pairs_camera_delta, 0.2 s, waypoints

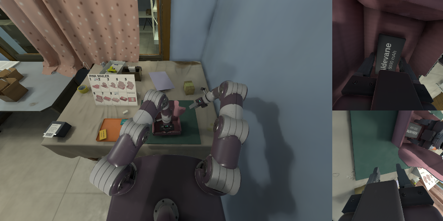R 219 -30 897, -53 39 75, -79 10 -61, 48. L 2 141 948, 0 58 82, 6 81 -58, 70. Base. Head 0 54. Camera 1624, 0 -58 -81

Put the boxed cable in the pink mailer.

R: position x=+0 y=+0 z=+0 rotation rx=+0.0 ry=+0.1 rz=+0.0 | L: position x=+0 y=-11 z=-15 | base forward=+0 left=+0 turn_left=+0.0 | head pan=-0.1 tilt=-0.1
